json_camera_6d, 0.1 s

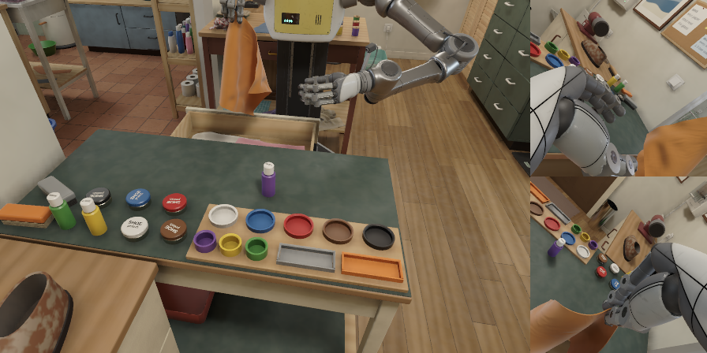R -76 -419 889, -18 80 57, -16 55 -82, 0, tips 17 42 136, 27 53 135, 6 53 137, -11 52 131. L 118 -260 960, -94 -11 32, 32 -59 74, 53, tips 13 -16 134, 25 -85 135, 6 -86 135, -11 -86 131. Base. Camera 1376, 0 -78 -63
{"right": {"position": [-0.076, -0.419, 0.889], "rotation": [0.971, 0.240, -0.023, -0.155, 0.551, -0.820], "gripper": 0.000, "thumb": [0.017, 0.042, 0.136], "index": [0.027, 0.053, 0.135], "middle": [0.006, 0.053, 0.137], "ring": [-0.011, 0.052, 0.131]}, "left": {"position": [0.118, -0.260, 0.960], "rotation": [-0.111, -0.799, -0.592, 0.321, -0.592, 0.739], "gripper": 0.053, "thumb": [0.013, -0.016, 0.134], "index": [0.025, -0.085, 0.135], "middle": [0.006, -0.086, 0.135], "ring": [-0.011, -0.086, 0.131]}, "base": [0.000, 0.000, 0.000]}

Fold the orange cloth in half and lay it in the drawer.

{"right": {"position": [-0.076, -0.419, 0.888], "rotation": [0.971, 0.240, -0.023, -0.155, 0.552, -0.819], "gripper": 0.000, "thumb": [0.019, 0.059, 0.130], "index": [0.023, 0.044, 0.132], "middle": [0.006, 0.048, 0.134], "ring": [-0.011, 0.052, 0.131]}, "left": {"position": [0.118, -0.260, 0.960], "rotation": [-0.111, -0.798, -0.592, 0.321, -0.592, 0.739], "gripper": 0.053, "thumb": [0.013, -0.016, 0.134], "index": [0.025, -0.085, 0.135], "middle": [0.006, -0.086, 0.135], "ring": [-0.011, -0.086, 0.131]}, "base": [0.000, 0.000, 0.000]}
